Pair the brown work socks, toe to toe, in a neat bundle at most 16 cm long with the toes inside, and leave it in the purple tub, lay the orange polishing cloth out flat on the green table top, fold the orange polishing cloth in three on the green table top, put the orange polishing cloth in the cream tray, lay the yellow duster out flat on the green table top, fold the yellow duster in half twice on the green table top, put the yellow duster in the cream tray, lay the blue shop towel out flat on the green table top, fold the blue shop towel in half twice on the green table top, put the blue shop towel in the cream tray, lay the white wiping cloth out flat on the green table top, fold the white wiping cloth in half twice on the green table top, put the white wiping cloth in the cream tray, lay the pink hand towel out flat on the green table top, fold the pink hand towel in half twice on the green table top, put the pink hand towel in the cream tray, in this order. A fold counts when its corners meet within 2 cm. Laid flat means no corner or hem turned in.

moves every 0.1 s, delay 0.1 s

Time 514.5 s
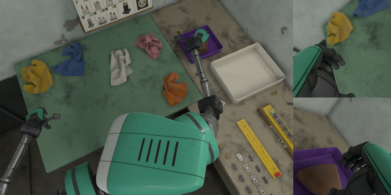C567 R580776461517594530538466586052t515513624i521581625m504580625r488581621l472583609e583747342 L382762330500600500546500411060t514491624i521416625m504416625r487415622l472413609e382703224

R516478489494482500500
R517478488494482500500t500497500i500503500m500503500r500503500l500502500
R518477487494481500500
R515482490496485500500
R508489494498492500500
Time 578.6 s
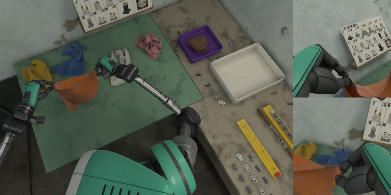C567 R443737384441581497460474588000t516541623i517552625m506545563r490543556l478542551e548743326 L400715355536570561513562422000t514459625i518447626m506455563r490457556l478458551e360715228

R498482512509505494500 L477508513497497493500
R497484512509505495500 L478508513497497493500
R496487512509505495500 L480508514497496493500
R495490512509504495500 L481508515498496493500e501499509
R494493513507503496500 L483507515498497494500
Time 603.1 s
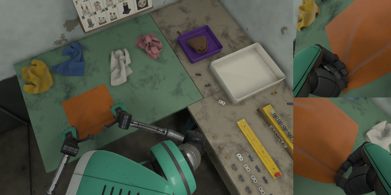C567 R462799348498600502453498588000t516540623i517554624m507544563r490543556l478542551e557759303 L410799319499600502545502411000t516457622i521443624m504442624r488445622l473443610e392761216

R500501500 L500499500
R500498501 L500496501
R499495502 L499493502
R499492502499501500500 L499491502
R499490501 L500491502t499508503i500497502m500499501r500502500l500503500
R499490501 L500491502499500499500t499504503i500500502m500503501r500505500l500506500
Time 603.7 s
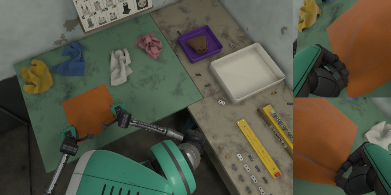C567 R462797349499600501454499589000t515540623i517553624m507544563r490543556l478542551e556759304 L409796319499600501545502411000t516457622i521443624m504442624r488445622l473444610e391761217

R499491501499500499500 L500491502i500501501r500504500l500503500
R499492502 L499491502t500498501i500505500m500505500
R499493502 L500493501t500496500i500506500m500505500
Lt500498500i500504500m500502500
Lt501495499i500503499m500501500
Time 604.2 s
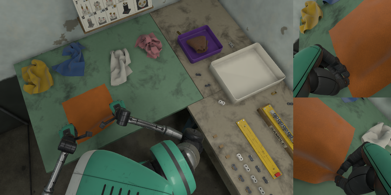C567 R462793350499600500454500589000t515540623i517553624m507544563r490543556l478542551e555759305 L409792320500600500545500411000t515459624i521447626m504448625r488449622l472447610e391761219

Lt501490497i499505498m500502499
R500499500500501500500 Lt501487495i499506497m500503498
Lt501489496
hold
hold
hold
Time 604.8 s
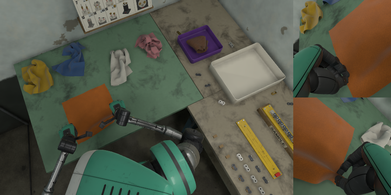C567 R462793350499600500455500589000t515540623i517553624m507544563r490543556l478542551e555759305 L409792320500600500545501411000t514455624i521447625m504449625r488449622l472447610e391761219

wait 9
Lt502495498i500501500m500504498
Lt500512503i500483504m501510488r501505495l501502498
Lt499527504i498469503m502513469r503516476l507512488
Lt497550500i495457498m502508461r502514457l509518469
Lt500541498i496471496m501498466r501503456l504510459
Lt502528496i496481496r499495475l500501470
Lt502513497i498488496r500497492l499497485
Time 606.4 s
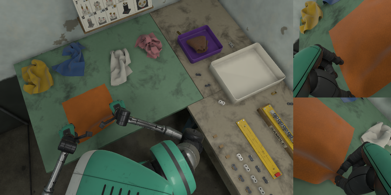C567 R462793350499600500455500589000t515540623i517553624m507544563r490543556l478542551e555759305 L409792320500600500545501411057t514504625i517405627m506458578r491463572l480464571e391761219

Lm500499498r500500498
Lr500500498
Ll500500498
Lt500497501i500501500r500498498l500499497
L500500499t500495501
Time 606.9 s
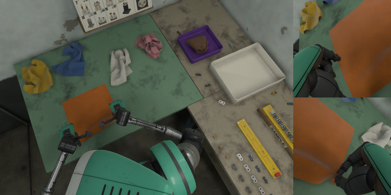C567 R462793350499600500455500589000t515540623i517553624m507544563r490543556l478542551e555759305 L409792320500600500545501411069t515512623i515400625m506457575r490461567l479461561e391761219

L500501499t500493501i500503500
L500501499t500493500i500500499
L500501499t500492500i500502499
L501501498i500503498
L501502498t500492500
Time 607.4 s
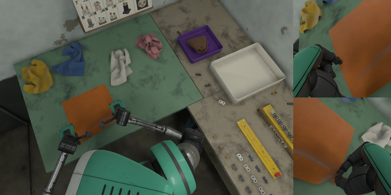C567 R462793350499600500455500589000t515540623i517553624m507544563r490543556l478542551e555759305 L409793320500600500545501411052t515500624i515409628m506457575r490460566l479461560e391761219

Li500502498
L500501499t500492500i500506499
L500501499t500489500i500511500
L500501499t499494500i499507500
L500501499t500489500i500509500m500500498r500500499l500500499
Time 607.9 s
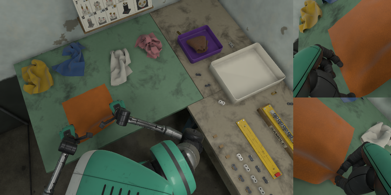C567 R462793350499600500455500589000t515540623i517553624m507544563r490543556l478542551e555759305 L410794319500600500545501411034t515487624i515419625m506457575r490460566l479461560e391761218

Lt500499500i500502500m500500499r499500500l500500499
Lt500498500i500502500l500501500
Lt501490499i501512498r500500499l500500499
Lt501478496i502523495m500500497r500500497l501500497
Lt500502500i500497500m500500501r500500501l500500501
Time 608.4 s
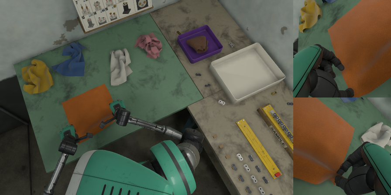C567 R462793350499600500455500589000t515540623i517553624m507544563r490543556l478542551e555759305 L410794319500600500545500411012t516473623i516435623m506457573r490460565l479461558e391761218

Li499488502r500500502l500500502
L500499499
hold
L500499500
hold
hold
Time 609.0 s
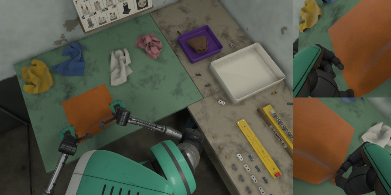C567 R462793350499600500455500589000t515540623i517553624m507544563r490543556l478542551e555759305 L410794319500600500545500411029t515484624i515423625m506457574r490460566l478461560e391761218

hold
L501502498500499500500
L502505497500497500500
L503507497500496500500
L502506498501496501500
L502505498501496501500
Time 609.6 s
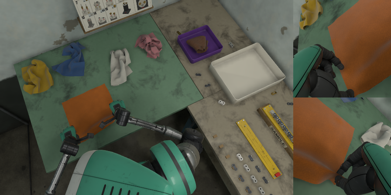C567 R462793350500600500455500589000t515540623i517553624m507544563r490543556l478542551e555759305 L410796318499600501549501413029t515484624i515423625m506457574r490460566l478461560e393762217

L501505498501496501500
L501505499
L500505500
L500505500
L500504500
